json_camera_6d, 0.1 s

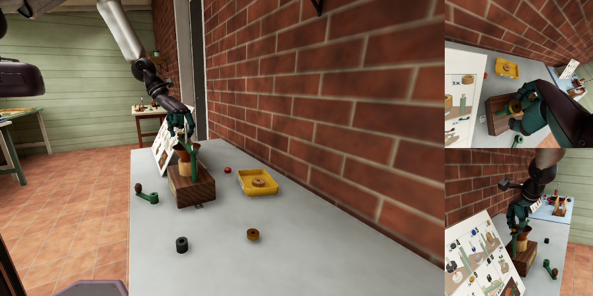R -145 -49 684, -1 96 29, 94 10 -33, 43, tips 15 18 124, 24 76 125, 6 76 125, -10 40 66, -21 39 59. Base. Camera 348, -2 -95 -31
{"arm": {"position": [-0.145, -0.049, 0.684], "rotation": [0.343, -0.270, 0.900, 0.939, 0.104, -0.327], "gripper": 0.043, "thumb": [0.015, 0.018, 0.124], "index": [0.024, 0.076, 0.125], "middle": [0.006, 0.076, 0.125], "ring": [-0.010, 0.040, 0.066], "little": [-0.021, 0.039, 0.059]}, "base": [0.000, 0.000, 0.000]}

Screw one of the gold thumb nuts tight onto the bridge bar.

{"arm": {"position": [-0.143, -0.054, 0.686], "rotation": [0.128, -0.306, 0.943, 0.992, 0.027, -0.126], "gripper": 0.020, "thumb": [0.015, 0.029, 0.124], "index": [0.024, 0.064, 0.125], "middle": [0.006, 0.064, 0.125], "ring": [-0.010, 0.040, 0.066], "little": [-0.021, 0.039, 0.059]}, "base": [0.000, 0.000, 0.000]}
